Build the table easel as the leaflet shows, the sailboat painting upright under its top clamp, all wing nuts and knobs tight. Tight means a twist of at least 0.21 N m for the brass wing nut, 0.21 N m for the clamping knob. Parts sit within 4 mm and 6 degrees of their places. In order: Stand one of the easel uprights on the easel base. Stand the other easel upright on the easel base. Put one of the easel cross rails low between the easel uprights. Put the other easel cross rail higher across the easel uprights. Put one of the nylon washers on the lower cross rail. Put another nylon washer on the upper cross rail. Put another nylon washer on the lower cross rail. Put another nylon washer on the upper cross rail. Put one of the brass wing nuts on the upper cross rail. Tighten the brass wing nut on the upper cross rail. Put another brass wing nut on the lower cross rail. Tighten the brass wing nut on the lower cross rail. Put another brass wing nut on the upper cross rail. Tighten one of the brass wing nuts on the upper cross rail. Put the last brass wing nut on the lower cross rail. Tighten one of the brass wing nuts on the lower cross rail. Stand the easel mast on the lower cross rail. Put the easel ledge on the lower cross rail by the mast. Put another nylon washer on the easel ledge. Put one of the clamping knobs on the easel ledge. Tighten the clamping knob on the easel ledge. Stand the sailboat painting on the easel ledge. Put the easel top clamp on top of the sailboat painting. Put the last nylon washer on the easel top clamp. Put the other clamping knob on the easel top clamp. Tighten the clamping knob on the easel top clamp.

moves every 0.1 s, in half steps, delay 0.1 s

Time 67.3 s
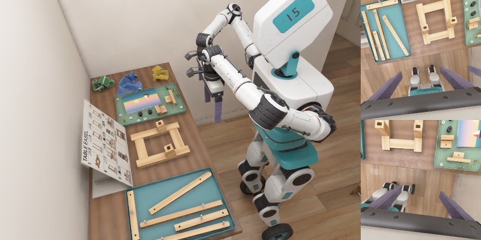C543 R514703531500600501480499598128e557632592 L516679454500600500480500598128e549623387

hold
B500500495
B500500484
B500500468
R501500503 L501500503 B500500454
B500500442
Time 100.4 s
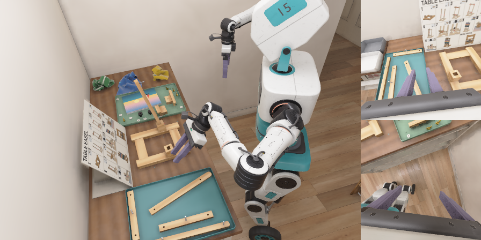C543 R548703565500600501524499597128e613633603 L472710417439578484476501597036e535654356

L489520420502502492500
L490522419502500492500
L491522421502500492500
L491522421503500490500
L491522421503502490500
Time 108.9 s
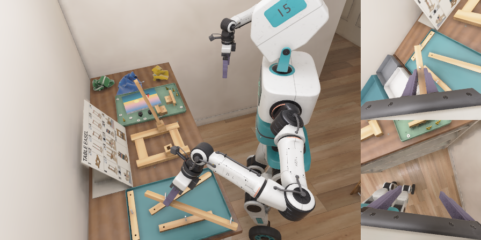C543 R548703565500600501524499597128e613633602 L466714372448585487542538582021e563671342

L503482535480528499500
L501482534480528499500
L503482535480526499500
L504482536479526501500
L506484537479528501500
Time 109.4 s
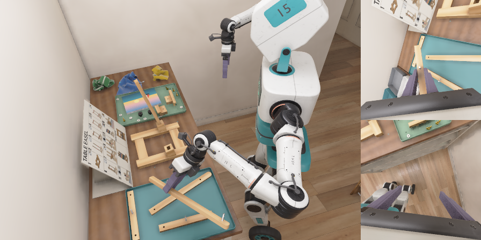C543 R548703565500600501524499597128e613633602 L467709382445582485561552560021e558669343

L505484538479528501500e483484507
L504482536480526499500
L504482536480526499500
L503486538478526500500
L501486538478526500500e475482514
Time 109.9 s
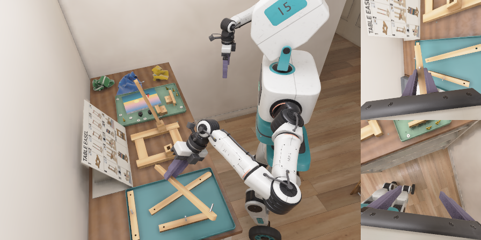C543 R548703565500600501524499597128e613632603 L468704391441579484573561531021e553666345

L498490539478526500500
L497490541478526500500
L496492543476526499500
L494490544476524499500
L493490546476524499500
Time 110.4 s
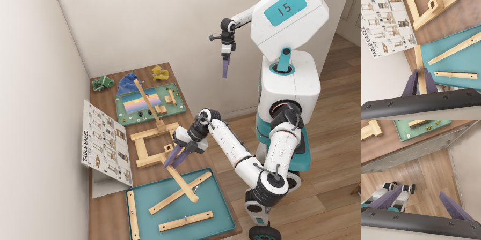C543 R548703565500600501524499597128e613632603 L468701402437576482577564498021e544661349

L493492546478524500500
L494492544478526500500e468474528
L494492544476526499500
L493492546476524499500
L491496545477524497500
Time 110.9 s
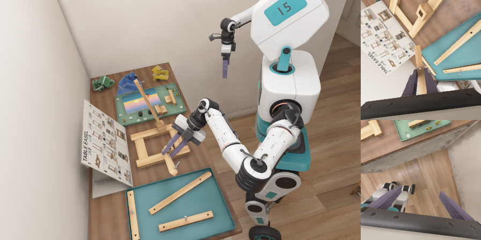C543 R548703565500600501524499597128e613632603 L465699414434572481574559466021e534654357

L489496544476524499500
L489494544476524499500
L489496544476524499500
L488498546476522499500e473476545
L487498547476522499500
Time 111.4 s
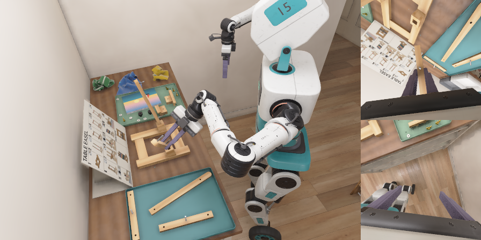C543 R548703565500600501524499597128e613632603 L462698426431569480564546438021e525649367

L488496550474522498500
L487500552473522500500
L486504549473522500500
L487504547474522498500
L489502548476522499500
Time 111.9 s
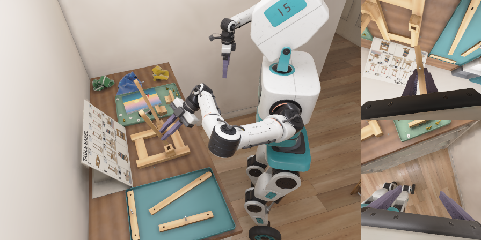C543 R548703565500600501524499597128e613633603 L458698440428565477550527417021e517643382

L491502549476522499500
L490506546476520499500
L491510540480516499500
L493516532485514499500
L497524523489510499500e492500525
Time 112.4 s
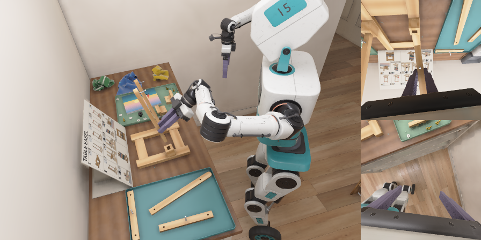C543 R548703565500600501524499597128e613633603 L455699452425562477534505406021e512641395

L501532516493506501500
L504534509497504501500
L507536504
L508532502
L508526502
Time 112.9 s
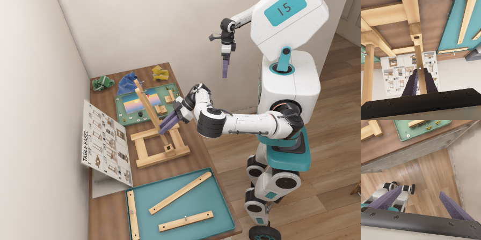C543 R548703565500600501524499597128e613632603 L455708456424561478528500404021e509644400

L506518501
L503512499
L501506498
hold
hold
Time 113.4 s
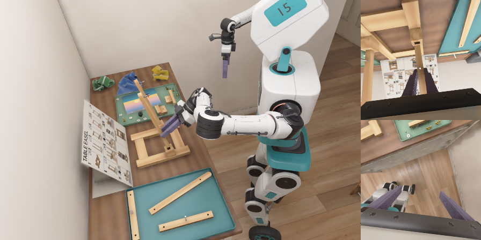C543 R548703565500600501524499597128e613633603 L457712456424561478528500404021e508646401

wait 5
L500500500
L500502500
L501506498
L503508499500502500500
L503508499
L500506500502502501500
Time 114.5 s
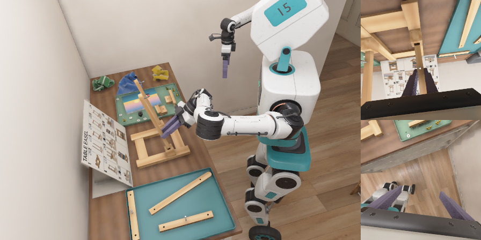C543 R548703565500600501524499597128e613633603 L457714456424561478527500404021e508647401

L500506500502504501500
L500506500
L500504500
L500502500
hold
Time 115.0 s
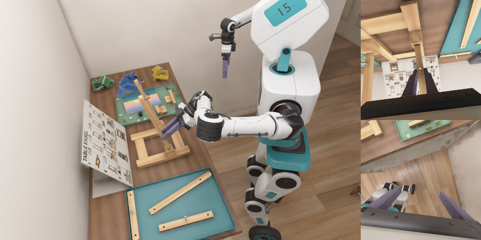C543 R548703565500600501524499597128e613633603 L457715456423561480525501403021e508648400

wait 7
L500500500499500502500
hold
L500502500
L500502500498498499500
L500500500498496499500
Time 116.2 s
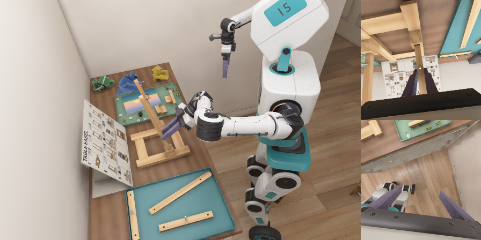C543 R548703565500600501524499597128e613632603 L457716456423560480526501403021e508648400

L502500501
L502500501499498502500
hold
hold
hold
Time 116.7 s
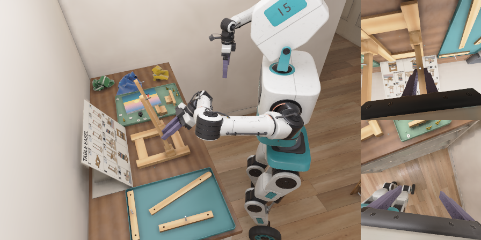C543 R548703565500600501524499597128e613632603 L457716456423560478528499404021e508648402

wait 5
L501500498
hold
L502500501
hold
L499500502
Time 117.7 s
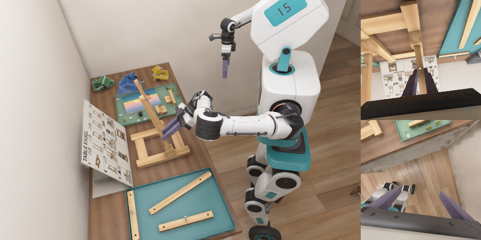C543 R548703565500600501524499597128e613632603 L457716456423560478528500404021e508648402

hold
L500502500
L500504500
hold
L500502500
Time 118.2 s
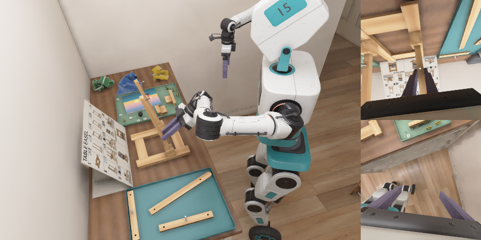C543 R548703565500600501524499597128e613632603 L457716456423560478528500404021e507648402

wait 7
L500504500
L503506499
L503510499
L503512499
L503512499
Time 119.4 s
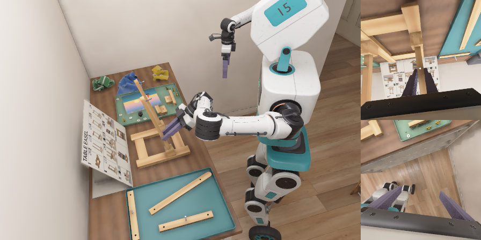C543 R548703565500600501524499597128e613633603 L457718456423560478528500404021e507649402

L502512501
L500512500
L500512500
L502512501500500500500
L504512502
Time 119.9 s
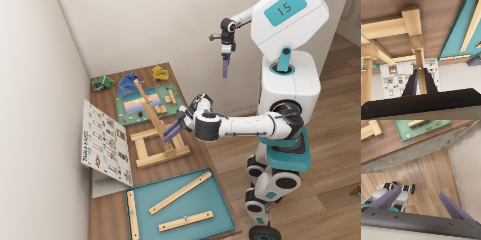C543 R548703565500600501524499597128e613632603 L458721456423560478528500404021e507651403

L504512502
L504512500
L504512500e499500506
L504512500
L503510499
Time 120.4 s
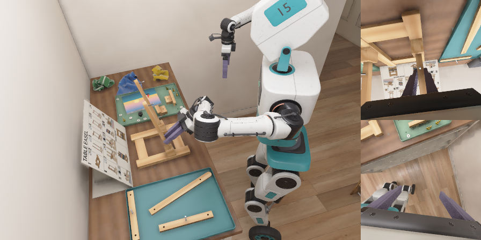C543 R548703565500600501524499597128e613633603 L459725457423560478528500404021e506653404

L503508499499500497500
L502506501
L502506501
hold
L503506499
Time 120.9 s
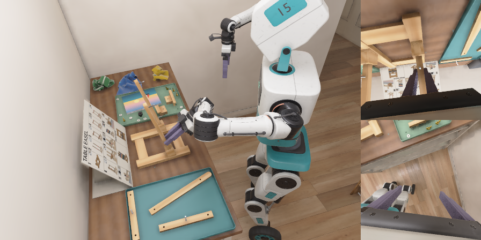C543 R548703565500600501524499597128e613633603 L459726457423560478528500404021e506653405

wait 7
L502504501501500498515
L500502500499500497521
hold
L502500501500500500500
hold
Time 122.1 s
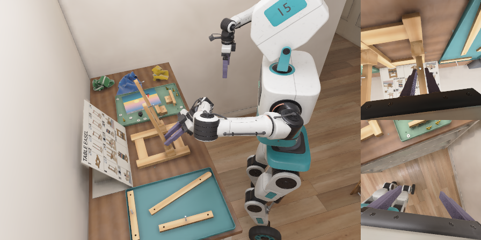C543 R548703565500600501524499597128e613633603 L459727457424561477528500404038e506653405

hold
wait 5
L504496500
L510492503
L516486504
L522482505
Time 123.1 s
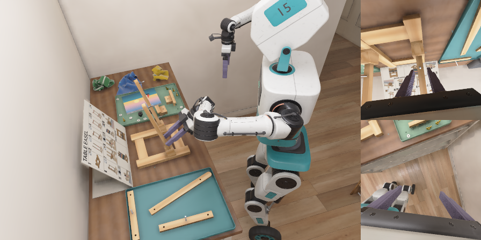C543 R548703565500600501524499597128e613633603 L461725457424560478528500404042e506653405

L530476506
L534472508
L536472509500498500500
L535472506503496499500
L530474499507494499500
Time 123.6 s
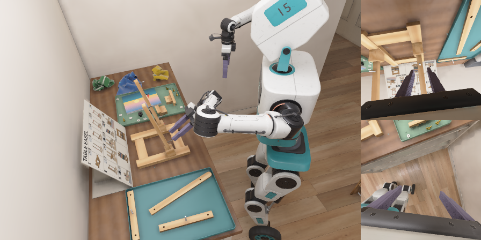C543 R548703565500600501524499597128e613633603 L469718459424561477529500404042e506649407

L525480490511490501500
L522488480515486501500e505492482
L519492476521482499500e507484477
L517494471524478501500e512480472
L514496467526478502500
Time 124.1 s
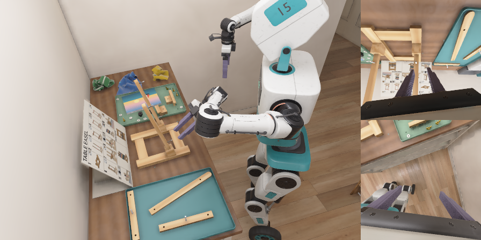C543 R548703565500600501524499597128e613632603 L476714455426564477540514410042e508646403

L512496468527478500500
L511494470527478500500
L513496471524478501500
L513496471524478501500
L514494469525478499500
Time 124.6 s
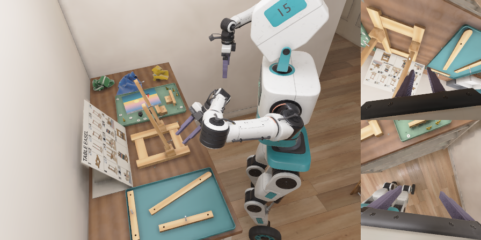C543 R548703565500600501524499597128e613633603 L480713447430568479557536426042e511647392

L512494468525476499500
L511496470524476501500
L511498470524476501500e517506462
L510500467524476501500
L508500466522476500500
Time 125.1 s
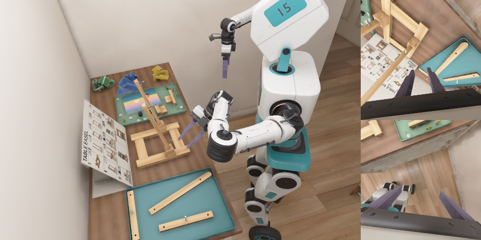C543 R548703565500600501524499597128e613633603 L483712438433572481570552451042e516649380

L506502465522474500500
L506502467522474500500
L506500470522474500500
L506498470522474500500
L507500468522476500500
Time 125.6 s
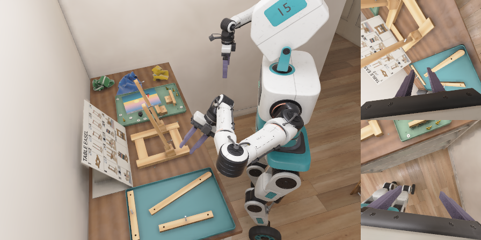C543 R548703565500600501524499597128e613633603 L485712430438576481578560481042e522653369

L506500465522476500500
L506502465522474500500
L507504468522474500500
L506504467521474499500
L504506466521474499500
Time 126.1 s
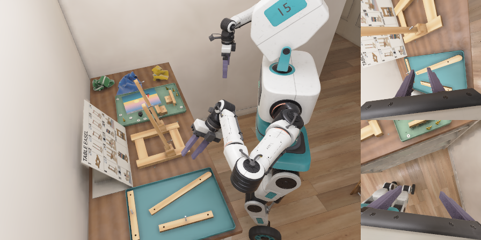C543 R548703565500600501524499597128e613633603 L487712421441579484578561514042e532658358

L504506466521474499500
L504506466519472498500
L503508463519472498500
L501510462519472498500
L502508465519472498500
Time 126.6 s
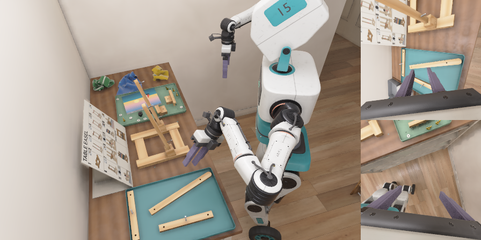C543 R548703565500600501524499597128e613633603 L488714411446583485571554544042e542663350

L501508467519472498500
L500508469519472498500
L500508469519472498500
L503510468519472498500
L504510466519470498500
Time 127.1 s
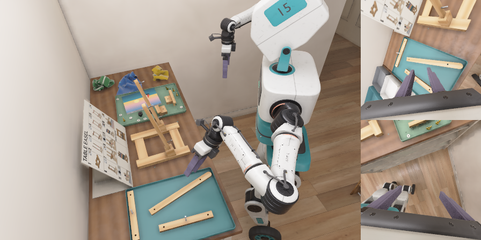C543 R548703565500600501524499597128e613633603 L488717402451586487557543571042e552667345

L501510467518470500500
L501510467516472499500
L500512464517472497500
L500514464517470497500
L497514465514470498500
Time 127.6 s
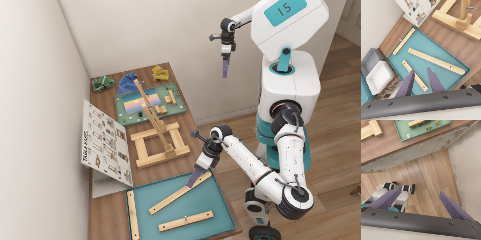C543 R548703565500600501524499597128e613633603 L489720393456589489535528589042e562670342

L497514465514470498500
L497514467515470496500
L498516468515468496500
L498516468514468498500
L497516465514470498500
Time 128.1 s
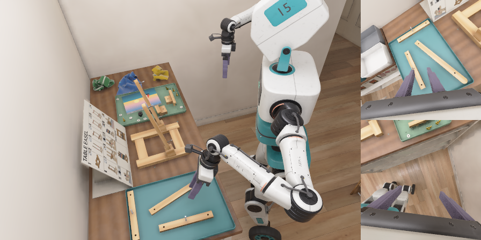C543 R548703565500600501524499597128e613633603 L488724384461592490507514599042e568671341

L496518464513472497500e516512499
L495520466513472497500
L492520471512476499500
L495524475510482498500
L493528479505488498500
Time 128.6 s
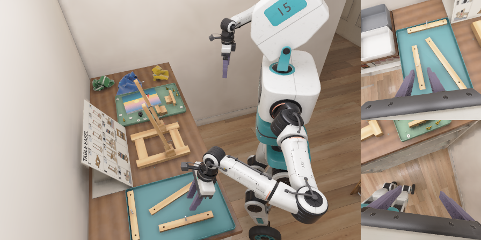C543 R548703565500600501524499597128e613632603 L487729375465593492482502598042e573674340

L491532482503492499500
L488530487
L491526491
L495520493
L498514495
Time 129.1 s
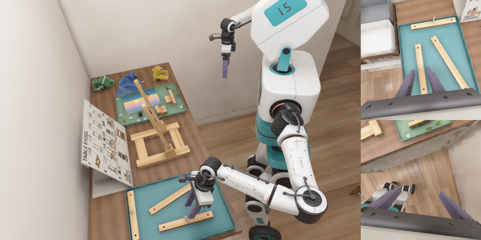C543 R548703565500600501524499597128e613632603 L485737371466594492477500597042e573673340

L500508496
hold
L500500500
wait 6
L498504499
L496508500
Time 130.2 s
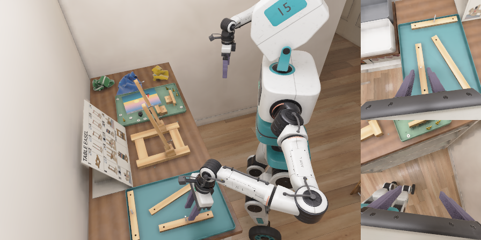C543 R548703565500600501524499597128e613632603 L485738371466594492477500597042e573673340

L491514500
L488520501
L487526500
L488528496
L491528495
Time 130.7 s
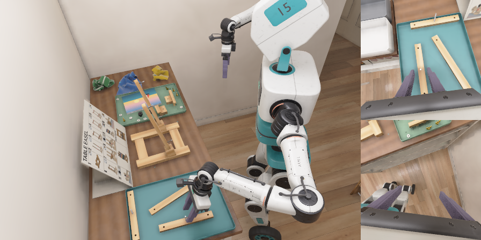C543 R548703565500600501524499597128e613632603 L482743371466594492477500597042e570672340

L493526496
L496524498
L497522501
L499520502
L500520500
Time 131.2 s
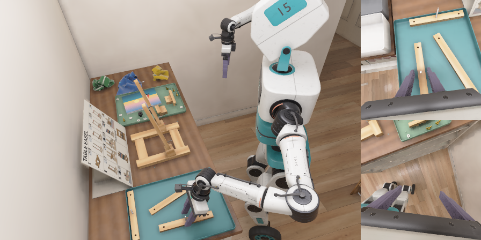C543 R548703565500600501524499597128e613632603 L480750370466594492477500597042e568672341

L500518500
L500516500
L500514500
L500510500
hold
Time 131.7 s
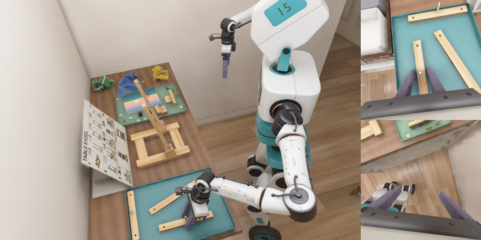C543 R548703565500600501524499597128e613632603 L480754370466594492477500597042e567672341

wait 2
L500500500500500500460
L500500500500500500460
L500500500500500500460
hold
L500500500500500500466
hold
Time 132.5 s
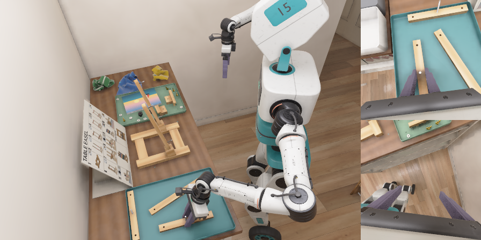C543 R548703565500600501524499597128e613632603 L480755370466594492477500597027e566672341

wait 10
L500494500
L500488500
L499480502
L499474502
L499466502
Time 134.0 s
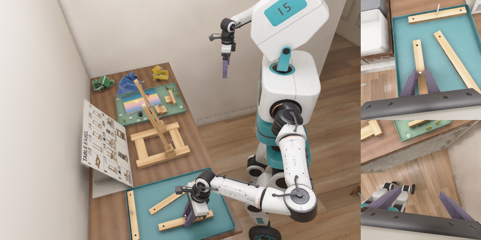C543 R548703565500600501524499597128e613632603 L480752370466594492477500597027e567672341

L501460498
L500456500500502500500
L501458503500504500500e507508499
L503464508496508498500
L503470513494514499500
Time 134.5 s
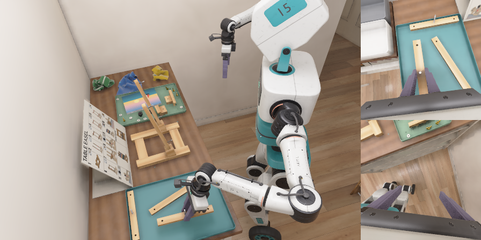C543 R548703565500600501524499597128e613633603 L481741371466594493479500598027e569672340

L503474520492520498500
L506480523492524498500
L505484525490528497500
L507488526490530497500
L509490527490532497500
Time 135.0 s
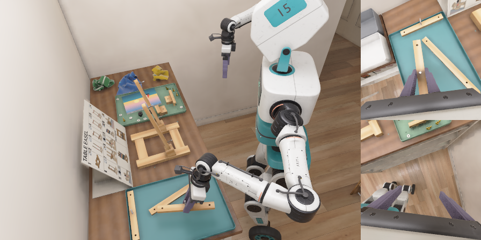C543 R548703565500600501524499597128e613633602 L482735376466594492501509600027e568672341

L509488527489532499500
L508488529487532498500
L505488530488530496500
L504488531490530497500
L506488532490532497500
